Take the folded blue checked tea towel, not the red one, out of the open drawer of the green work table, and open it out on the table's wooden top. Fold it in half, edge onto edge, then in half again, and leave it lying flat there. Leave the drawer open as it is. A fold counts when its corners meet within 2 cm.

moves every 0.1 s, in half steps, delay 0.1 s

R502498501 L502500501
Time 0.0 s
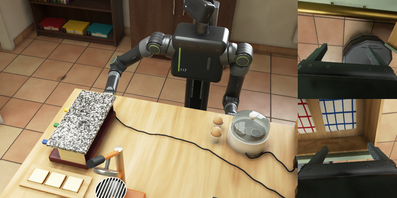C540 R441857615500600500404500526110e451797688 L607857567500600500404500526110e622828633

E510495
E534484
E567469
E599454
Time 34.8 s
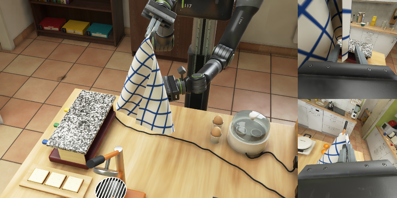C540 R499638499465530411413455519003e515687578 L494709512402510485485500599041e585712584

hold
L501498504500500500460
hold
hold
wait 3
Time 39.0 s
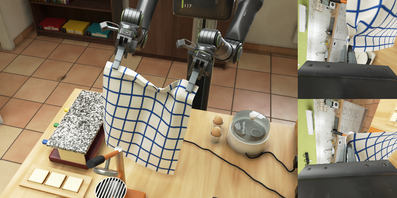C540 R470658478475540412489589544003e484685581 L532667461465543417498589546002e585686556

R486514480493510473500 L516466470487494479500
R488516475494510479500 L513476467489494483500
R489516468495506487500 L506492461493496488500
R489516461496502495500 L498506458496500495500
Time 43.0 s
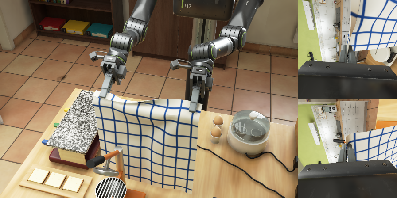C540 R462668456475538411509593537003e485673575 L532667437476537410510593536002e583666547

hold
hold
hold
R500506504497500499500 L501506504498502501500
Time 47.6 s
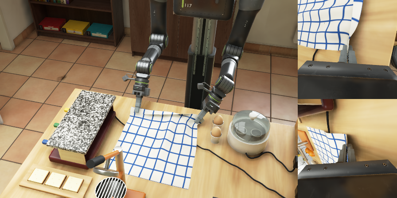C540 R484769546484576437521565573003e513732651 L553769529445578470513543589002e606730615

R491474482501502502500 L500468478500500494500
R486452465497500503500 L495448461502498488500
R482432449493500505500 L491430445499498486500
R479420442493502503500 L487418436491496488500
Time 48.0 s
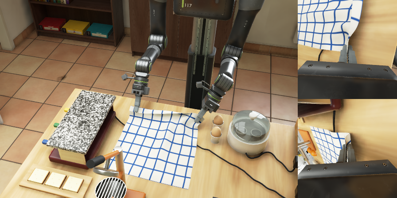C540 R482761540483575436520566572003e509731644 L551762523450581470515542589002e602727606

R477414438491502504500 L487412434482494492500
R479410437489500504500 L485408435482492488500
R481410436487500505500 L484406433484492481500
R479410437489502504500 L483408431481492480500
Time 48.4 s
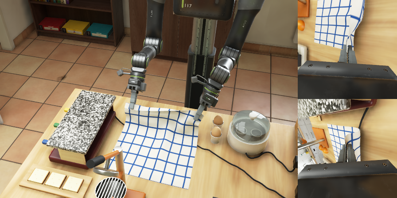C540 R478744527482570431519572567003e502728631 L547743509459582460516550585002e594721594

R480412435489502504500 L484410433481492484500
R482412434489500504500 L484410433478492487500
R483412436487500505500 L484412433477494490500
R483414436486500503500 L482412434476494494500
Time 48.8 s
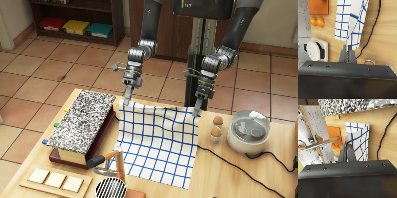C540 R473725512479563425517578561003e495721617 L543724494472579446518560578002e588712581

R482414434486500503500 L483414431476496499500
R483414431486500503500 L483416429475496501500
R483416429486500503500 L482416428475496503500
R481416430487500505500 L483416429475498503500
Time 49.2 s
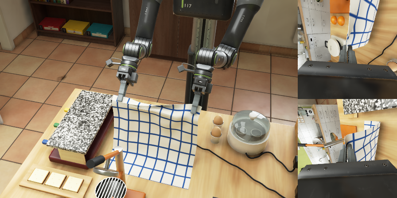C540 R469707496478555420515584553003e488711603 L539706478475568432516573567002e585702570

R482416432487500505500 L485416429473498502500
R482416434486500503500 L483416431473498502500
R484416433486500503500 L483416431474498504500
R482422434484500504500 L484422433474498504500
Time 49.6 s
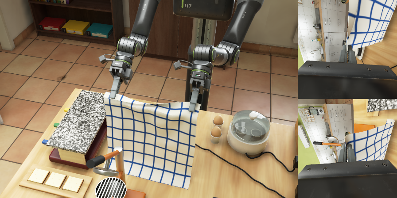C540 R465689480476547415513588545003e484697590 L535688461475554419514584552002e584690559

R483432436484500504500 L485432435475498503500
R484446438483500505500 L486446437476498505500
R485456441481500506500 L487458441474500506500
R487466445481500506500 L489466444475500508500
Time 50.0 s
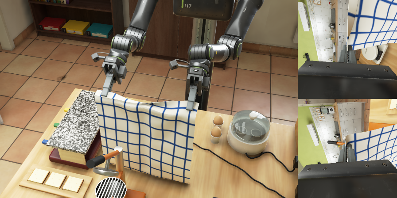C540 R460676465475535410510593534003e483684581 L531674446475538411510593536002e583678552

R487472451481500506500 L489470451479500506500
R490480465485500506500 L493478466484500504500
R496486480491500504500 L497486482489500504500
R500492494 L502494495
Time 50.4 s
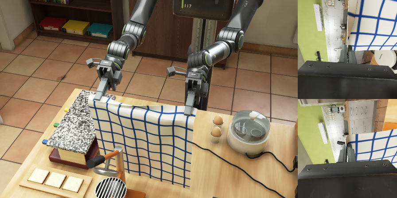C540 R457670454474524406507597523003e484676577 L528669435474524406507597523002e581667548

R503496503
hold
hold
hold
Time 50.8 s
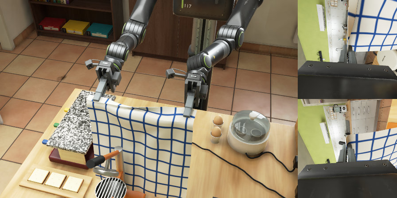C540 R457670454474523406507597522003e484676576 L527669434474522406506597521002e581666548

hold
L506496509
L508496510
L508496510
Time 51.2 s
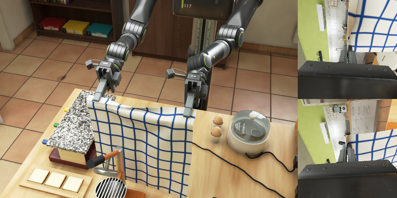C540 R457670454474523406507597522003e484676576 L527669434474522406506597522002e582667548

hold
hold
hold
hold
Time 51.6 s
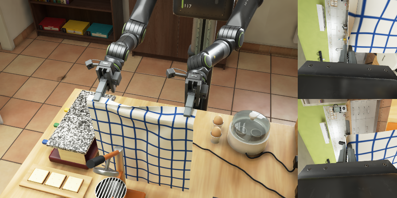C540 R457670454474523406507597522003e484676576 L528669434474522406506597522002e582667548

hold
hold
hold
hold
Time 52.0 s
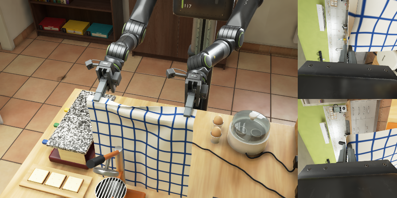C540 R457670454474523406507597522003e484676576 L528669434474522406506597522002e582667548

hold
hold
hold
hold
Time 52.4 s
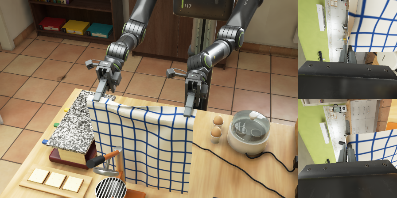C540 R457670454474523406507597522003e484676576 L528669434474522406506597522002e582667548

hold
hold
hold
hold
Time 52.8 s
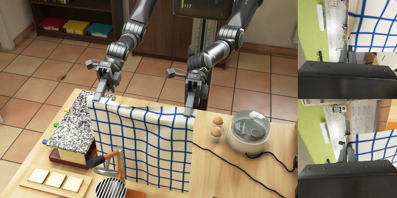C540 R457670454474523406507597522003e484676576 L528669434474522406506597522002e582667548

hold
hold
hold
hold
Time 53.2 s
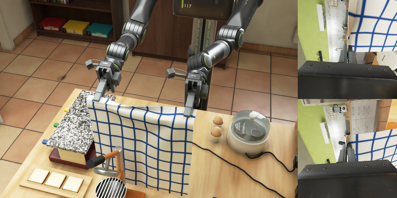C540 R457670454474523406507597522003e484676576 L528669434474522406506597522002e582667548

hold
hold
hold
hold
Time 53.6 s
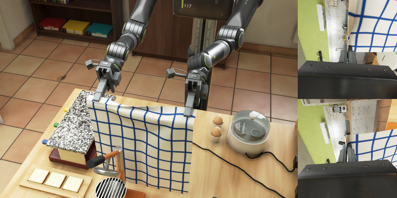C540 R457670454474523406507597522003e484676576 L528669434474522406506597522002e582667548

hold
hold
hold
hold
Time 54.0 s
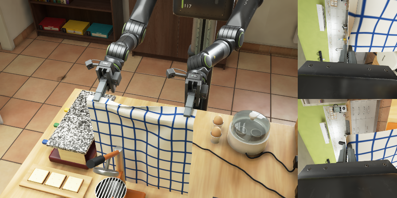C540 R457670454474523406507597522003e484676576 L528669434474522406506597522002e582667548

hold
hold
hold
R505502513 L509502516502500499500
R507510523504500499500 L510510526504500499500
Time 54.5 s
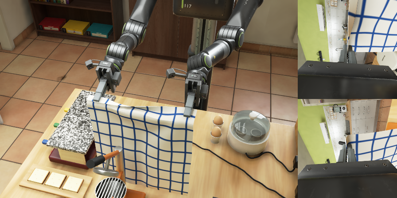C540 R457670454474523406507597522003e484677577 L528669434474523406506597522002e582668549

R511522539508500499500 L516522539506500498500
R514528551510500498500 L517528549509500496500
R516536556512500497500 L520534556514500497500
R517536558514500497500 L519536559516500496500
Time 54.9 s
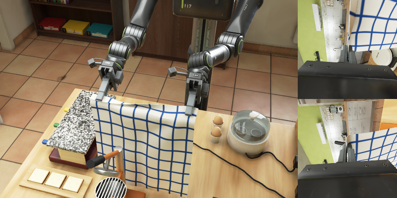C540 R459676462474529408508596528003e483687583 L530675443474529408508596528002e584682554

R517540560514500497500 L519540559517498495500
R517542560514500497500 L519542559519498494500
R517548560514500497500 L519548559519500494500
R517552560514500497500 L519554559521500494500
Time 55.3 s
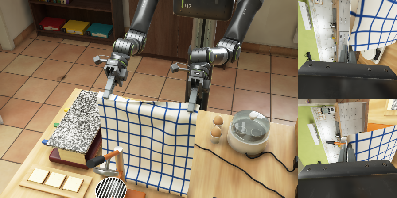C540 R463685475475539411510592538003e484698590 L534684456476542413512591541002e584692561

R517558560512500497500 L520558561522500496500
R518562562511500496500 L520560561522500496500
R519568564511500496500 L521568563525502497500
R519572564512500497500 L521572563525504499500
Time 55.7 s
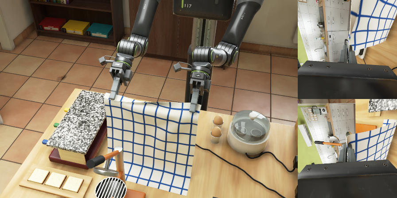C540 R466698488477547415513588545003e487709601 L537697469477557421515582555002e585701569

R519576564512500497500 L521576565526504500500
R519576564512502497500 L521580565527504502500
R519578564514502497500 L520580565527504502500
R519578564514500497500 L520578567527504502500
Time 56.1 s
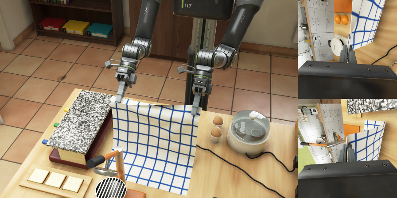C540 R470715502478555419515584553003e492719613 L541714483474571434516570569002e587710578

R519578564512500497500 L522578567525506503500
R519578564512500497500 L521578565524506506500
R517576564512502497500 L521578565523506508500
R517576564512502497500 L521578565520506512500
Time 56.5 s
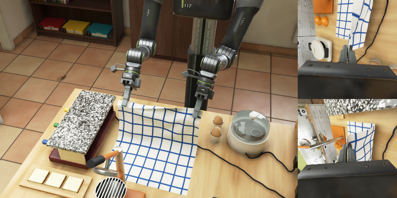C540 R474732515480562424517578560003e498726626 L545731497469580449517557580002e591717588

R519576564513500499500 L521578565520506518500
R519576564514500499500 L521578565521506520500
R516576562514502497500 L523576562519506514500
R515574561512502497500 L523574562515506505500
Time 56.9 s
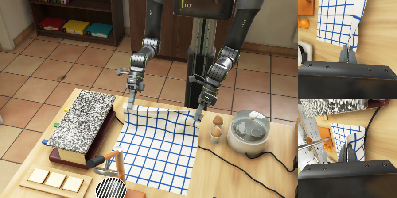C540 R478748529482569430518572567003e505730638 L549748511457582463515547587002e598724599

R514566557511500500500 L518566557510506504500
R510556552509500501500 L516556552507504508500
R509544544506502500500 L517544543504502511500
R508534538504502500500 L516534535502502510500
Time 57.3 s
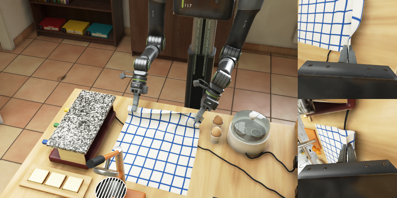C540 R482761540483574435520567572003e510731647 L551762523451582470516542590002e602728609

R506528532504502500500 L514528531499502509500
R505526528 L513524527497500508500
R503520523503500501500 L511518522498500505500
R498514518 L510512513500500504500
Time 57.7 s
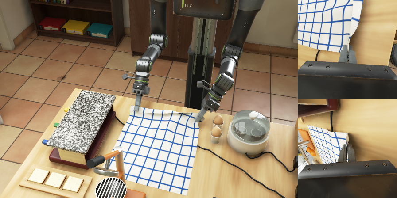C540 R484767547484576437520565573003e513732652 L553768530446579470514543589002e605729617

R497506510 L509506505
R496504506503502503500 L507502501
hold
hold
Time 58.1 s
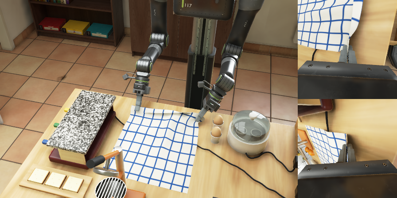C540 R484768548484576437520565573003e513732653 L553769531445578470513544589002e605730618

R501498502500500500500 L501498502
hold
hold
hold
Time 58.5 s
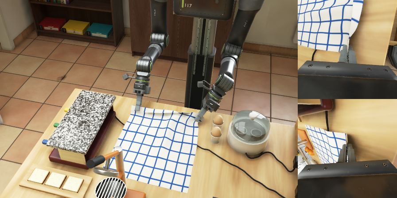C540 R485768548484576437520565573003e513732653 L553769531445578470513544589002e605730618

R501498502500500500500 L501498502
hold
hold
hold
R501498502500500500500 L501498502
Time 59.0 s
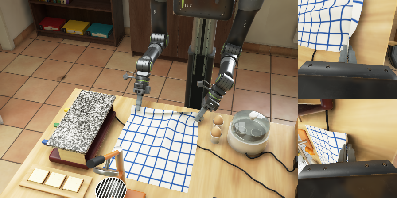C540 R485768548485576437520565573003e513732653 L553768532445578470513544589002e605730618

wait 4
R501500502500500500510 L503500501500500500510
R501500502500500500506 L503498501500500500507
hold
R501498502
